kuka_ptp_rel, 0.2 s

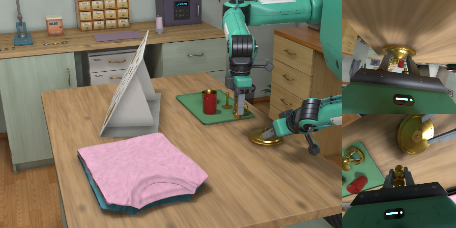R joints 89 -9 -94 82 -90 86 -100, 482 200 85, 0 0 -100, -17 98 0, 28. L joints 75 94 -110 134 111 -19 -56, 380 282 33, 36 -71 -61, 89 45 0, 45. Torso joints 570. Camera 639 1604 646, 4 -92 -38, -100 -4 -2

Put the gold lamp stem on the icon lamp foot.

R: PTP_REL {A1 0.02, A2 -1.12, A3 0.00, A4 0.98, A5 -0.04, A6 0.03, A7 2.10}
R: GRIP(0.0)
L: GRIP(45.0)
